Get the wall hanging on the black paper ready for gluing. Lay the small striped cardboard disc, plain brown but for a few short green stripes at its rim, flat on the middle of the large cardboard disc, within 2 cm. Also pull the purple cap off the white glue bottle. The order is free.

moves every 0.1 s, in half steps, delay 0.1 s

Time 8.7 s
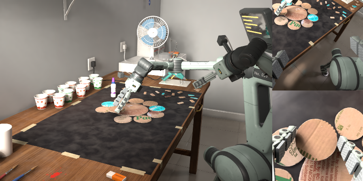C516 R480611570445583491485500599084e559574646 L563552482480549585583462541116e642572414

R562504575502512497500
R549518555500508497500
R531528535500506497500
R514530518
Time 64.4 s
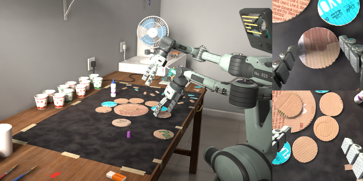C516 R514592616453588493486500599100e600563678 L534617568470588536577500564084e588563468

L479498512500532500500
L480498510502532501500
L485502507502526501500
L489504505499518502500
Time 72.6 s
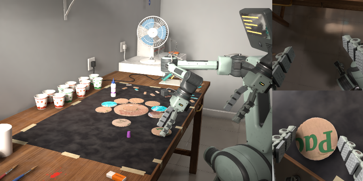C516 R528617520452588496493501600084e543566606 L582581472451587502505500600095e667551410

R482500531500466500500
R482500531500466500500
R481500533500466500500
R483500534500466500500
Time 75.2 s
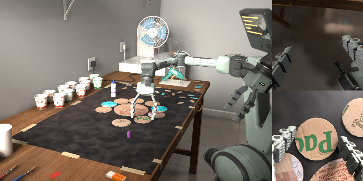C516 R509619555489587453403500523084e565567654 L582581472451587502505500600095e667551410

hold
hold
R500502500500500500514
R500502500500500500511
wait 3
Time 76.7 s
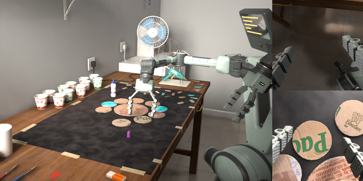C516 R506615554486588454405501530095e563566652 L582581472451587502505500600095e667551410

R478502489499534502500
R477504491499534502500
R475502490499532502500
R475502490499532502500
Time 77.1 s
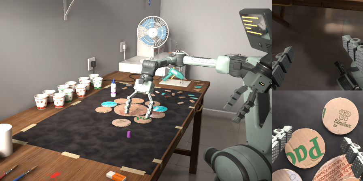C516 R501615552474587459415500553100e561566650 L582581472451587502505500600095e667551410

R475504490500534503500
R477504488502534501500
R475504490500534500500
R475504490499532502500e483492475
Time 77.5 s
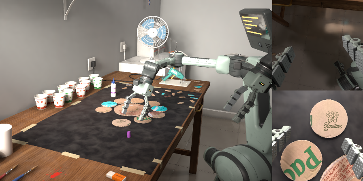C516 R496616550464587467431499573100e558566645 L582581472451587502504500600095e667551410

R477504491499532502500
R477502491499534502500
R478504489499534502500
R478504489502532501500
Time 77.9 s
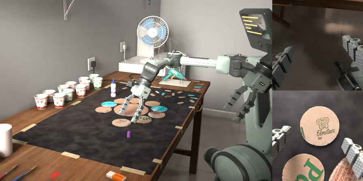C516 R491616547456587476452500588100e554565639 L582581472451587502505500600095e667551410

R477502491502532501500
R479502492499530502500
R485502494499522502500
R489502495500514500500
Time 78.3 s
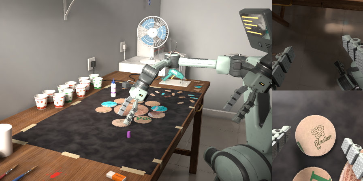C516 R486617545451586488475500597100e550566631 L582581472451587502504500600095e667551410

R495500496500508500500
hold
hold
hold
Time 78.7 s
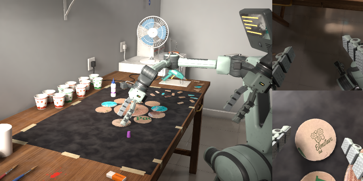C516 R484617544450586491482500598100e549566628 L582581472451587502505500600095e667551410

hold
R500504500
R500508500499498502500
R500512500
R500512500
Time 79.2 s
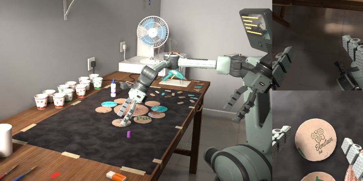C516 R484618544450586491481500598100e549566628 L582581472451587502505500600095e667551410

R501512498
R501512498
R500512500
R500516500500500500500
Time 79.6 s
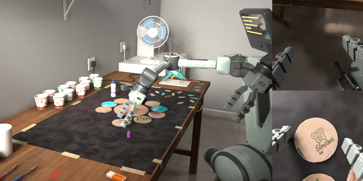C516 R484620544449586490481500598101e549567628 L582581472451587502505500600095e667551410

R500500500500500500497
hold
hold
hold
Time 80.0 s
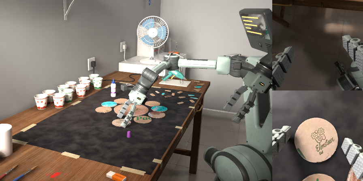C516 R484620544449585490481500598100e549567629 L582581472451587502505500600095e667551410

hold
hold
R500502500500500500490
R500502500500500500490
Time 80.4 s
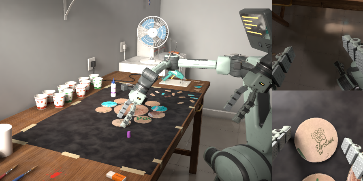C516 R484620544449585490481500598099e549567629 L582581472451587502505500600095e667551410

R500504500500500500482
hold
hold
hold
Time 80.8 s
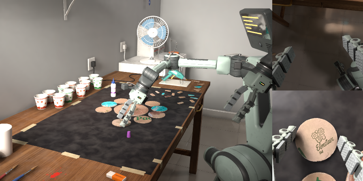C516 R485619544449585490481500598084e549567629 L582581472450587502505500600095e667551410

hold
R497512500501500498492
hold
hold
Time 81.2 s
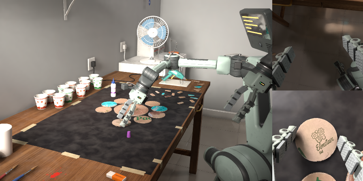C516 R485619544449585490481500598084e549567629 L582581472450587502505500600095e667551410

R500504507501496498500
R499498514501492498500
R501494518500484500500
R500494517500476500504
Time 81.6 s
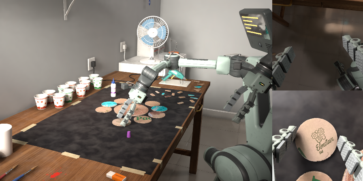C516 R485618546450586488477500597083e550567630 L582581472451587502505500600095e667551410

R501496518500472500500
R503500520500470500500
R504500518500470500500
R503500517498470499500
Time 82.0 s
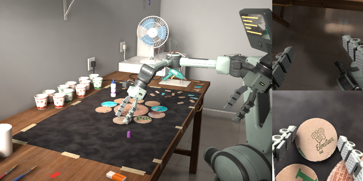C516 R485618550453586478456499590083e554567638 L582581472451587502505500600095e667551410

R501502513498476499500
R500504510500484500500
R500508510500490500500
R502510511
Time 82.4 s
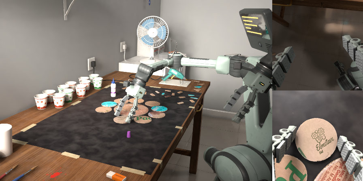C516 R486618553458586470442500581083e557568643 L582581472451587502505500600095e667551410

R501508508
hold
hold
R500500500500500500500
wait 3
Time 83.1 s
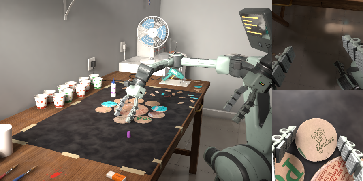C516 R486619554458585469441500581083e558568644 L582581472451587502505500600095e667551410

R500502500500500500514
R500502500500500500511
hold
hold
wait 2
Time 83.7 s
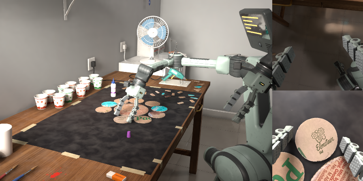C516 R486619554458585469441500581094e558568644 L582581472451587502505500600095e667551410

R500494500
R500482503501502498500
R506468509
R511454518500506500500
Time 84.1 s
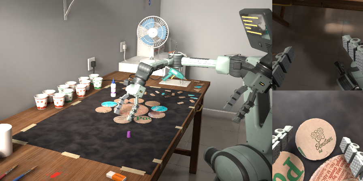C516 R486616554458586470441500581095e557567644 L582581472451587502505500600095e667551410

R518448533500512500500
R530448551501518498500
R537450564502522497515
R541452569501524496500
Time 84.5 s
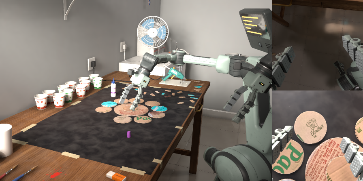C516 R491605563455586475450500587095e561564650 L582581472451587502505500600095e667551410

R542454572501526496500
R543454573502528497500
R543452571502526497500
R539458565502524497500
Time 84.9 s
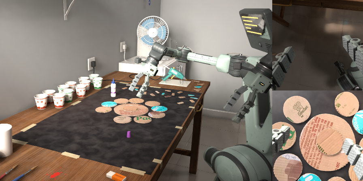C516 R501595579453587484468500595108e570561659 L582581472451587502505500600095e667551410

R532464555502520497500
R523474539502514497500
R514484525501508498500
R505496511501504498500
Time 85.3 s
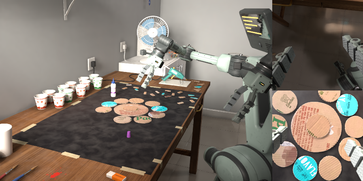C516 R507587590452587491481500598110e577560665 L582581472451587502505500600095e667551410

hold
hold
R500500500
hold
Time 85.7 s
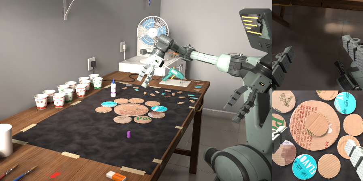C516 R507587590453588492482499598110e577560665 L582581472451587502505500600095e667551410

hold
hold
hold
hold
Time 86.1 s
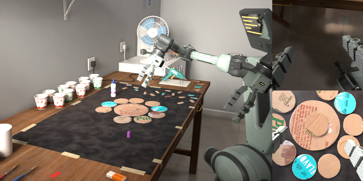C516 R507587590453588492482499598110e577560665 L582581472451587502505500600095e667551410

hold
hold
hold
hold
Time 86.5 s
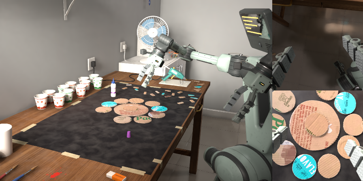C516 R507587590453588492482499598110e577560665 L582581472451587502505500600095e667551410

done
